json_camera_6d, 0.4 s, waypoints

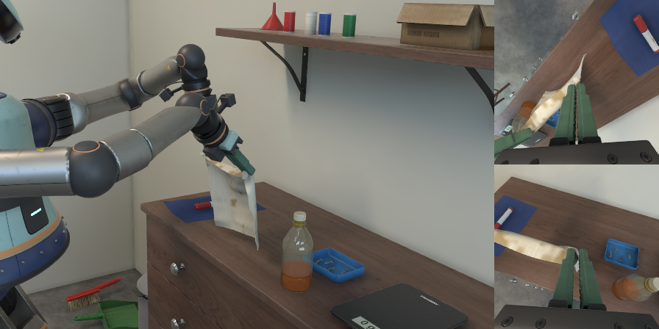R 0 10 1267, 47 51 72, 75 20 -63, 6. L -95 -34 1396, 17 96 24, 13 -26 96, 2. Camera 581, 3 -96 -28
{"right": {"position": [0.000, 0.010, 1.267], "rotation": [0.466, -0.835, 0.291, 0.749, 0.198, -0.632], "gripper": 0.006}, "left": {"position": [-0.095, -0.034, 1.396], "rotation": [-0.977, 0.132, 0.169, 0.131, -0.259, 0.957], "gripper": 0.002}}

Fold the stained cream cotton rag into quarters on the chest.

{"right": {"position": [-0.024, 0.011, 1.249], "rotation": [0.495, -0.803, 0.332, 0.749, 0.201, -0.632], "gripper": 0.007}, "left": {"position": [-0.120, -0.035, 1.376], "rotation": [-0.977, 0.129, 0.167, 0.130, -0.258, 0.957], "gripper": 0.005}}
